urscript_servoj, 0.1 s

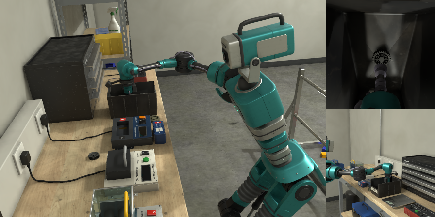R joints 121 58 -93 84 93 -92 11, 529 -391 52, 0 0 -100, 25 -97 0, 40. Torso joints 406. Camera 464 1008 720, -7 -89 -46, -99 10 -5
servoj([2.1043, 1.0119, -1.6283, 1.4592, 1.6189, -1.6013, 0.1911])
rq_move(0)
set_torso([0.406])

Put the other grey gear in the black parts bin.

servoj([2.2167, 0.9818, -1.6180, 1.4313, 1.6684, -1.7016, 0.0936])
set_torso([0.405])
